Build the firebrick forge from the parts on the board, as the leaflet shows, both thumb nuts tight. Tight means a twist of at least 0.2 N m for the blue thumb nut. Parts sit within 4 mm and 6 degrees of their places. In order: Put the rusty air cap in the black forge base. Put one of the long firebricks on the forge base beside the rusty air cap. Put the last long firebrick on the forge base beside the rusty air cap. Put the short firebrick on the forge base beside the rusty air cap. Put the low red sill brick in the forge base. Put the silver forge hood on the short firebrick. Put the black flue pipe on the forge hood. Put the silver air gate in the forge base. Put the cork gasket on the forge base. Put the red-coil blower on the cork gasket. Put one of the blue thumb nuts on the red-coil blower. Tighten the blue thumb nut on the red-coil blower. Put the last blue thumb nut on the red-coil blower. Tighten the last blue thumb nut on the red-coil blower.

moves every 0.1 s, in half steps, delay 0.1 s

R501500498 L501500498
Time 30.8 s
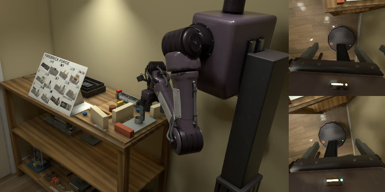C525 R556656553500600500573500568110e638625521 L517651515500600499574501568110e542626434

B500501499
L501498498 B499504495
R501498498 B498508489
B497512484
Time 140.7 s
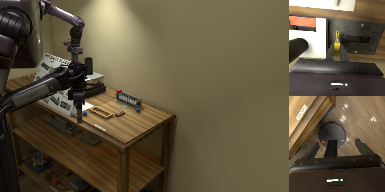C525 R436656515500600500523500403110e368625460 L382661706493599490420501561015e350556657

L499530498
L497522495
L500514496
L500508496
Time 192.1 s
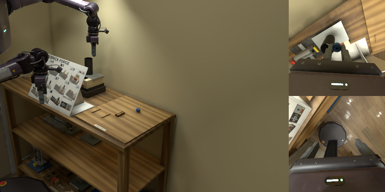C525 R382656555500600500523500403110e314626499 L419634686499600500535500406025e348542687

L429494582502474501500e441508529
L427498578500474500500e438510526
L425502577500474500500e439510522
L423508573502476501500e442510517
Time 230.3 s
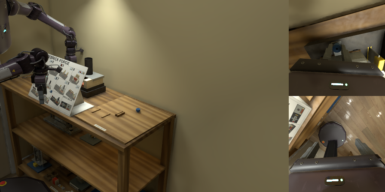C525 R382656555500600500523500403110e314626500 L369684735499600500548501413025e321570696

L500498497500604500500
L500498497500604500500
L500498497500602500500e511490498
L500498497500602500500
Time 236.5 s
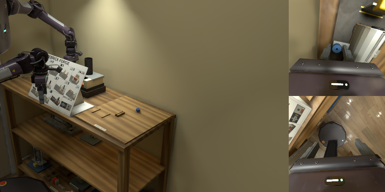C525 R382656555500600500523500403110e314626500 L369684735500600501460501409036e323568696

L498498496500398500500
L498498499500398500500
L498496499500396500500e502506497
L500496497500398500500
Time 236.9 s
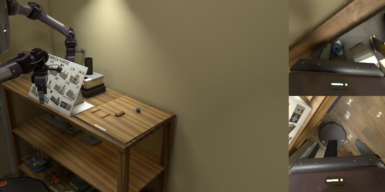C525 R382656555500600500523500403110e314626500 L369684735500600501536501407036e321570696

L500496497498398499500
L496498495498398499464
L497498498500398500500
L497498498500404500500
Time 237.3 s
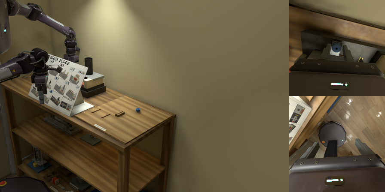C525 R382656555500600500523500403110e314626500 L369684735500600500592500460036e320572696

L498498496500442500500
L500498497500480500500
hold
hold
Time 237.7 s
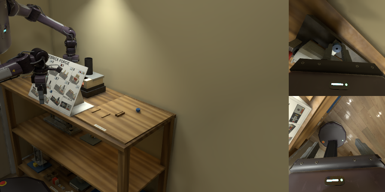C525 R382656555500600500523500403110e314626500 L369684735500600500600500496026e320573695

hold
hold
L500498497500544500500
L500498497500588500500e514488501
L500498497500602500500
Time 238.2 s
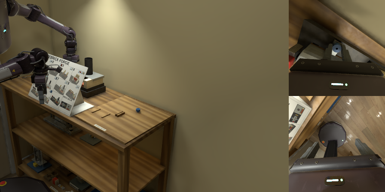C525 R382656555500600500523500403110e314626500 L369684735500600500596500473026e320573695

L500498497500602500500
L500498497500604500500
L500498497500604500500
L500498497501604498500
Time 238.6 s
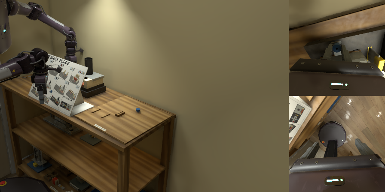C525 R382656555500600500523500403110e314626500 L369684735499600500549500413026e322571696

L500498497501598498500
L498498496500574500500
L500498497500496500500
hold
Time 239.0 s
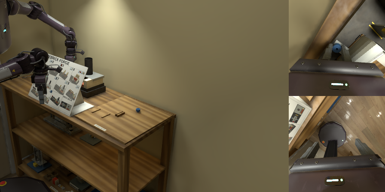C525 R382656555500600500523500403110e314625500 L369684735500600500493500400026e322569696

L497498498
hold
hold
L497498498500520500500
L497498498500538500500
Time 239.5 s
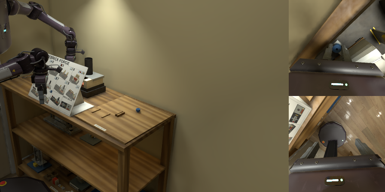C525 R382656555500600500523500403110e314625500 L369684735500600500503500400025e322570696

L498498499500530500500
hold
hold
L497498498501502498515
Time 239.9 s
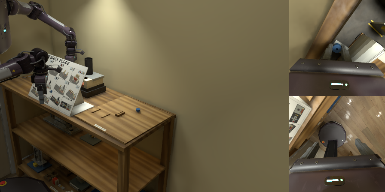C525 R382656555500600500523500403110e314625500 L369684735500600500487500401025e323570696

L497496498501502498511
hold
hold
hold
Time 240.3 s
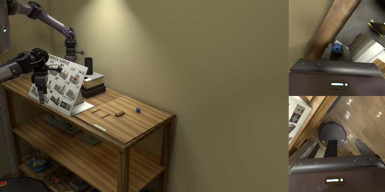C525 R382656555500600500523500403110e314626500 L369684735500600500487500401036e322569696

hold
L500496497
L500488497
L499474494
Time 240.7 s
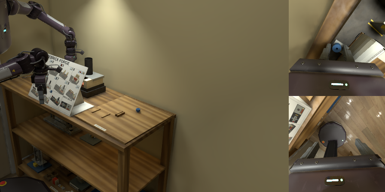C525 R382656555500600500523500403110e314625500 L369684735500600501486501401036e322569696

L498454489
L500434480
L503422460500498500500
L507422440500496500510
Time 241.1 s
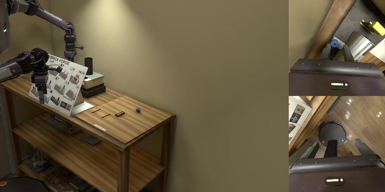C525 R382656555500600500523500403110e314625500 L369672732500600501487501401036e316564698

L512432424499496502500
L517446413499496502500
L523462405500494500500
L526472402500494500500
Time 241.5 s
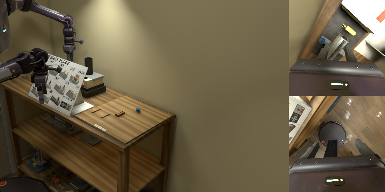C525 R382656555500600500523500403110e314625500 L372660718500600501489501401046e307559698

L530478400499494502500
L535484399500492500500e536498502
L540492403500494500500
L545494406500494500500
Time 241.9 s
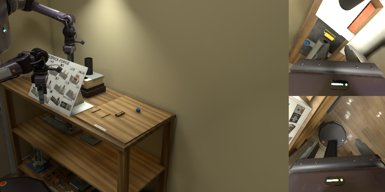C525 R382656555500600500523500403110e314626500 L380655694500600501495501400046e310559698

L547498408499494502500
L553498412500494500500
L563498419500494500500
L571498431500494500500
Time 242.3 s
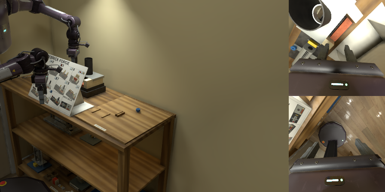C525 R382656555500600500523500403110e314626500 L392655674500600502500502400046e324561697

L585500446500494500500
L590500463500494500500e594504458
L585500476500494500500e582496457
L572498487e564488461
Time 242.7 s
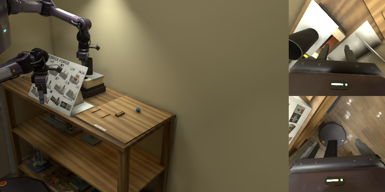C525 R382656555500600500523500403110e314625500 L411655664499600501505501400046e344563689

L548498493e542490471
L528496496e527496480
L511498498
hold
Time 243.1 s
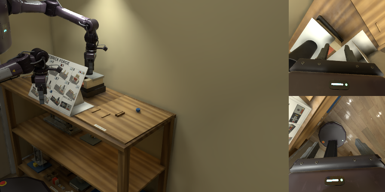C525 R382656555500600500523500403110e314625499 L421655663499600501506501400046e355562683

hold
hold
L497498498500498500500
hold
B502498500
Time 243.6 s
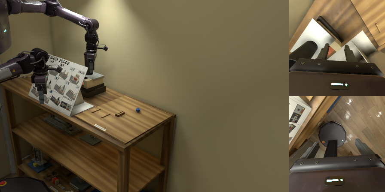C525 R382656555500600500523500403110e314626499 L421655663499600501506501400046e355562683

B507492500
L501498496 B514483500
B522475500
B529467500
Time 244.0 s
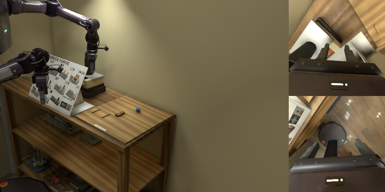C525 R384656553500600500523500403110e317626497 L424655661499600501507501400046e359562680

B534461500
B538456500
B540453500
B542452500
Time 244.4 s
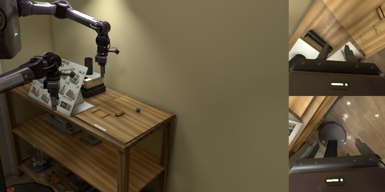C525 R404656539500600500523500403110e335626484 L444655647499600501507501400046e378562666

B542452500
B540453500
B537456501
B534462501
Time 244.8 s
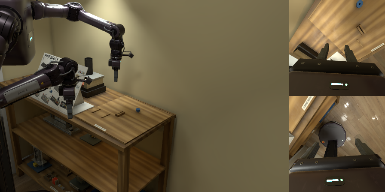C525 R426656523500600500523500403110e358626467 L466655631499600501507501400046e400562650

B529468500
B522475500
B515482500
B507491500
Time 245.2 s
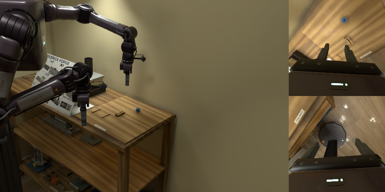C525 R443656510500600500523501403110e374625455 L482655619499600502507502400046e415562639

hold
hold
hold
hold
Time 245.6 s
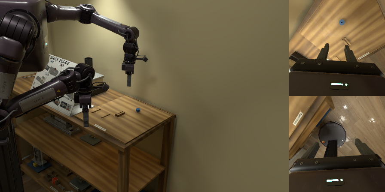C525 R444656509500600500523500403110e376625453 L484655618499600501507501400046e417562637

hold
hold
hold
hold
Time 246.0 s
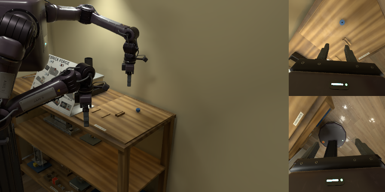C525 R445656509500600500523500403110e376626454 L484655618499600501507501400046e418562637

hold
L498500499
L504508495
L510522493
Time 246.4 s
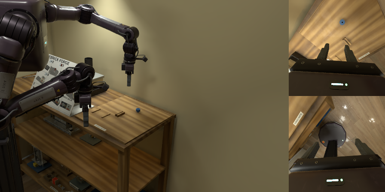C525 R444656509500600500523500403110e376626454 L484655618499600501507501400046e418562637

L522542491500498500500
L532562491500496500500
L541578488500496500500
L545586486500496497500
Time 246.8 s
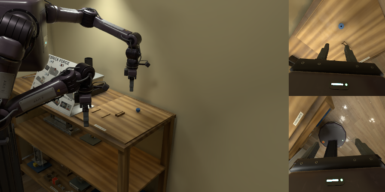C525 R444656509500600500523500403110e376626454 L489664617499600501508501400046e423567632

L542582487500496497500
L534570491
L519548492501498498500
L504528495
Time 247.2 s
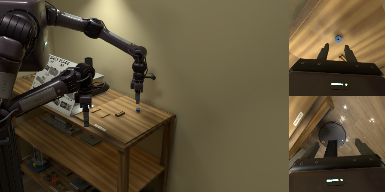C525 R444656509500600500523500403110e376626454 L498683615499600500511500401046e433578615

L497512500
hold
L497498498
hold
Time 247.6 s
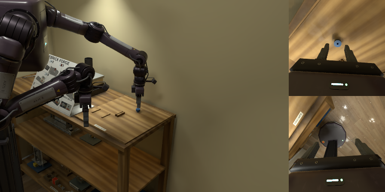C525 R444656509500600500523500403110e376625454 L499687614499600501512501401046e434581611

hold
hold
L497504498
L498514496
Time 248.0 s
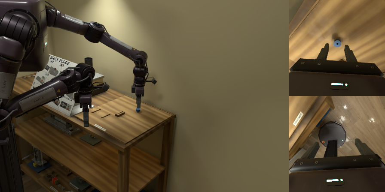C525 R444656509500600500523500403110e376626454 L499687614499600501512501401046e434581611

L496526495
L496534495
L495530496e511526446
L497518498e507518458
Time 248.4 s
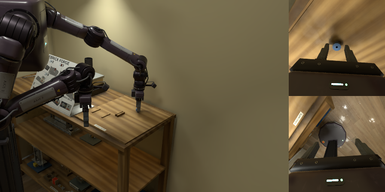C525 R444656509500600500523500403110e376626454 L499694613499600500511501401046e436585604

hold
hold
hold
L494496498500500500460
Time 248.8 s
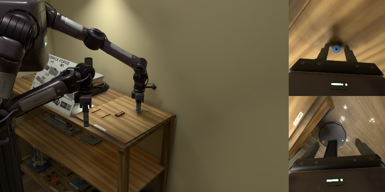C525 R444656509500600500523500403110e376626454 L500696614499600501511501401046e437587599

L494496498500500500460
L494498498500500500460
hold
L494496498
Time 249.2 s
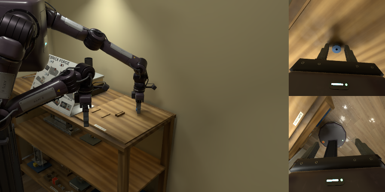C525 R444656509500600500523500403110e376626454 L500696614499600500512501401045e437587599

L494496498500500500462
hold
hold
hold
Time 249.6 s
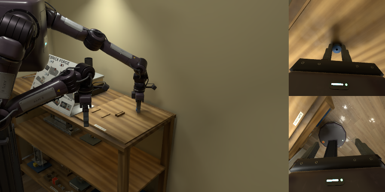C525 R444656509500600500523500403110e376626454 L500696614499600500512501401026e437588598

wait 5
L491494498
hold
hold
L492496497
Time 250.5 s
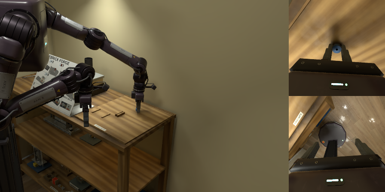C525 R444656509500600500523500403110e376626454 L499696614499600500512501401026e436587600

hold
hold
L493486500
L492472501
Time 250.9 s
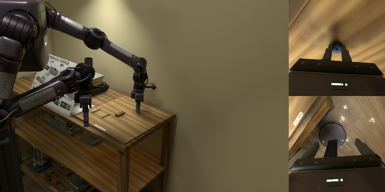C525 R444656509500600500523500403110e376626454 L499696613499600500511501401026e436587601

L488450503
L478432506500498500500
L460420513500494500500
L444418515499492502500
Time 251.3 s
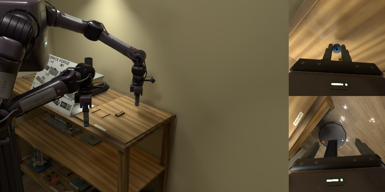C525 R444656509500600500523500403110e376626454 L496684615500600501513501401026e432579616

L427424520499492502500e434454585
L415436526499490502500e427460578
L407450530499488502500e418468569
L405460534499488502500
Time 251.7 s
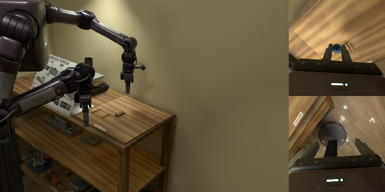C525 R444656509500600500523500403110e376626454 L480668621500600501520501402026e417569636

L402470537499486502500
L402478541499486502500
L402484544500486500500
L401486546500486500500
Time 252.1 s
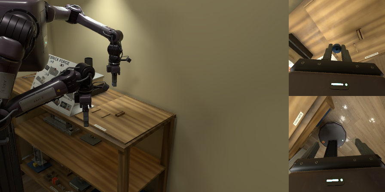C525 R444656509500600500523500403110e376626454 L458662630500600500531501405026e396565648

L402488547500486500500
L404488548500486500500
L404488551499486502500
L406488552499486502500
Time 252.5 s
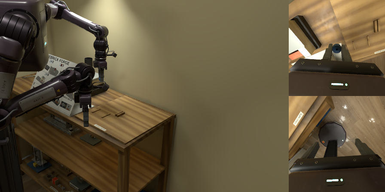C525 R444656509500600500523500403110e376626454 L437660641500600500541500409026e373560652

L408488553500486500500
L406490555502486501500
L408488556502486501500
L411488556500486500500e425480476
